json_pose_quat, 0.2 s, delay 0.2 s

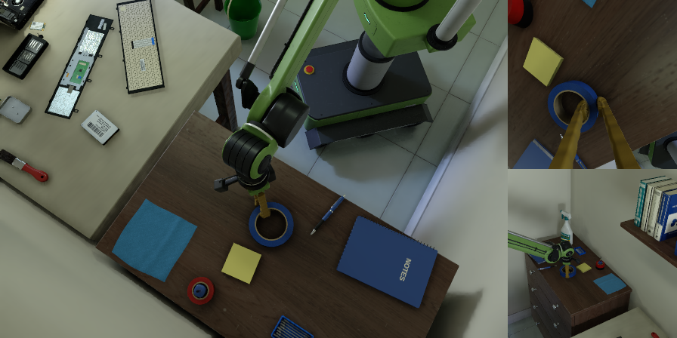R 630 602 878, -6 25 -97, 20 -94 -26, 17. Camera 673 764 1826, -4 -27 -96, -98 22 -2
{"arm": {"position": [0.630, 0.602, 0.878], "rotation": [0.130, -0.986, -0.106, 0.017], "gripper": 0.017}}

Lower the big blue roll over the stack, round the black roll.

{"arm": {"position": [0.636, 0.606, 0.921], "rotation": [0.129, -0.990, -0.055, 0.007], "gripper": 0.011}}
